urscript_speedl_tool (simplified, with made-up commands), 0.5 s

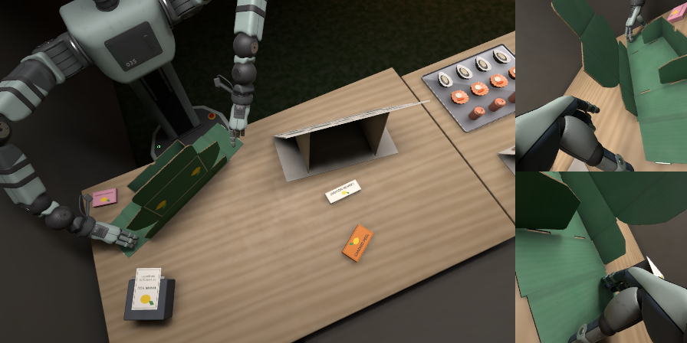R -521 939 142, 4 100 -2, 95 -4 -32, 81, tips 13 -10 103, 18 89 104, 3 89 105, -10 91 102. L -123 818 459, -11 99 -1, 13 2 99, 61, tips 13 10 103, 13 -89 104, 5 -37 62, -9 -34 56. Base. Camera 1732, -6 93 36, 100 6 0

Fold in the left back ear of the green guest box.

right: speedl(in_tool([0.000, 0.000, 0.000, 0.00, 0.00, 0.00]), a=5)
right: rq_move(28)
right: set_thumb([0.000, -0.003, 0.000])
right: set_index([0.000, 0.000, 0.000])
right: set_middle([0.000, 0.000, 0.000])
right: set_ring([0.000, 0.000, 0.000])
left: speedl(in_tool([-0.018, 0.005, 0.124, 0.11, 0.30, 0.15]), a=5)
left: rq_move(64)
left: set_thumb([0.000, 0.000, 0.000])
left: set_index([0.000, 0.000, 0.000])
left: set_middle([0.000, 0.000, 0.000])
left: set_ring([0.000, 0.000, 0.000])
set_base([0.000, 0.000, 0.000])
